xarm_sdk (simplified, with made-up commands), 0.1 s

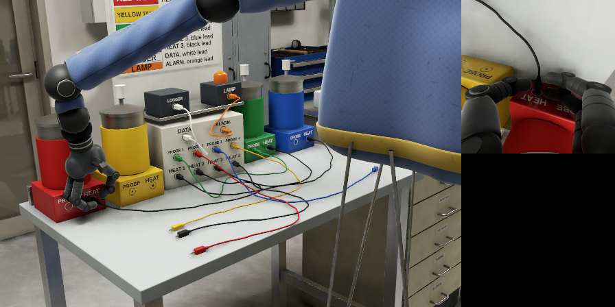R 903 81 42, 14 -25 -96, 10 97 -24, 20, tips 0 -22 159, 15 20 160, -15 21 160. Base. Camera -270 896 575, 62 -73 -28, -77 -64 -3
arm.set_servo_cartesian([903.2, 81.5, 42.1, -165.9, 9.1, 176.5])
arm.set_gripper_position(113)
arm.move_thumb(0.0, -22.2, 159.0)
arm.move_index(15.2, 20.2, 160.3)
arm.move_middle(-15.2, 20.7, 160.1)
base.move(0.0, 0.0, 0.0)

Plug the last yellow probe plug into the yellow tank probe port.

arm.set_servo_cartesian([902.6, 82.5, 44.6, -165.9, 9.1, 176.5])
arm.set_gripper_position(110)
arm.move_thumb(0.0, -21.7, 159.0)
arm.move_index(15.2, 20.4, 160.2)
arm.move_middle(-15.2, 19.7, 160.1)
base.move(0.1, 0.0, 0.0)
